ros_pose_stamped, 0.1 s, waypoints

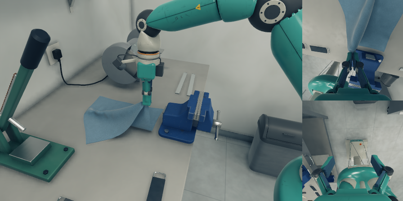R 500 76 1130, 0 0 -100, 0 -100 0, 96. L 120 687 1045, -13 -3 -99, 98 14 -13, 2. Camera -375 518 1418, 78 24 -58, 31 -95 2
right_pose: {position: {x: 0.5004, y: 0.0764, z: 1.1301}, orientation: {x: -1.000, y: 0.000, z: 0.001, w: 0.000}}
right_gripper: {position: 0.0960}
left_pose: {position: {x: 0.1204, y: 0.6869, z: 1.0451}, orientation: {x: -0.655, y: -0.753, z: 0.054, w: 0.039}}
left_gripper: {position: 0.0022}

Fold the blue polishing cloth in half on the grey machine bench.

right_pose: {position: {x: 0.5003, y: 0.0763, z: 1.1301}, orientation: {x: -1.000, y: 0.000, z: 0.000, w: 0.000}}
left_pose: {position: {x: 0.1662, y: 0.6794, z: 1.0355}, orientation: {x: -0.600, y: -0.783, z: 0.131, w: 0.101}}
left_gripper: {position: 0.0026}
